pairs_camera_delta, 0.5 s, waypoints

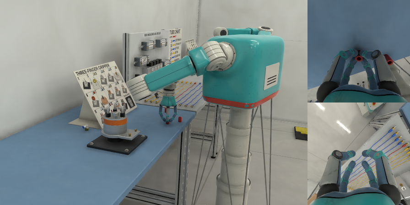R 394 -212 1993, -3 96 27, -91 -13 38, 26, tips 0 -20 123, 20 0 123, 0 20 123, -20 0 123. L 69 85 1633, -4 96 27, 6 -26 96, 13, tips 0 12 123, 11 0 123, 0 -14 123, -15 0 123. Base. Camera 536, 3 -96 -26

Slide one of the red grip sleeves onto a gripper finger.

R: position x=+0 y=+0 z=+0 grip=+1 thumb thumb_x=+0 thumb_y=+0 thumb_z=+0 index index_x=+1 index_y=+0 index_z=+1 middle middle_x=+0 middle_y=+0 middle_z=+0 ring ring_x=+0 ring_y=+0 ring_z=+0 | L: position x=+0 y=-17 z=-5 grip=-12 thumb thumb_x=+0 thumb_y=-13 thumb_z=-8 index index_x=-20 index_y=+0 index_z=-13 middle middle_x=+0 middle_y=+21 middle_z=-13 ring ring_x=+22 ring_y=+0 ring_z=-13
